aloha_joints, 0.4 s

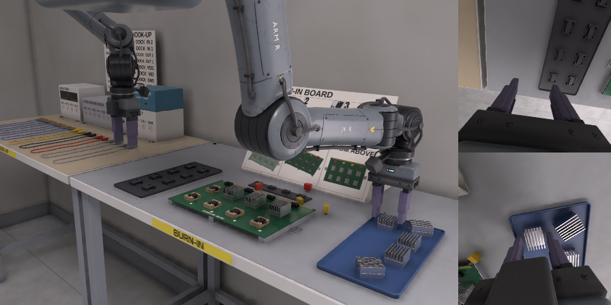R joints 5 1 11 85 2 -90 -16, 453 -329 35, 0 0 -100, 5 -100 0, 46. L joints 76 80 -122 126 -51 -27 -53, 240 371 123, 0 0 -100, 0 -100 0, 60. Torso joints 629. Base. Camera -408 -631 403, 71 65 -26, 68 -74 1
[1.324, 1.397, -2.137, 2.197, -0.886, -0.472, -0.929, 0.64, 0.088, 0.019, 0.187, 1.475, 0.041, -1.570, -0.275, 0.49, 0.629, 0.000, 0.000, 0.000]

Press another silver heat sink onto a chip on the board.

[1.324, 1.397, -2.137, 2.197, -0.886, -0.471, -0.929, 0.64, 0.091, 0.018, 0.189, 1.454, 0.039, -1.549, -0.276, 0.49, 0.629, 0.000, 0.000, 0.000]
